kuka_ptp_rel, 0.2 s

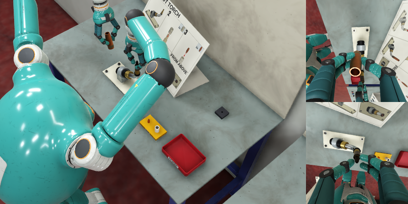R joints 148 32 -98 86 127 -79 150, 440 78 1017, 0 0 -100, 29 -96 0, 12, tips 0 -15 145, 12 15 146, -12 14 146. L joints 131 96 -86 118 -57 83 50, 414 243 1027, 0 -26 -97, 100 0 0, 14, tips 0 16 144, 12 -13 146, -12 -16 146. Torso joints 398. Base. Camera -132 -826 2233, 35 47 -81, 82 -57 2

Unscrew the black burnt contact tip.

R: GRIP(4.7)
R: SET_thumb({thumb_x 0.0, thumb_y 0.4, thumb_z 1.1})
R: SET_middle({middle_x 0.0, middle_y -1.1, middle_z 0.4})
L: GRIP(0.1)
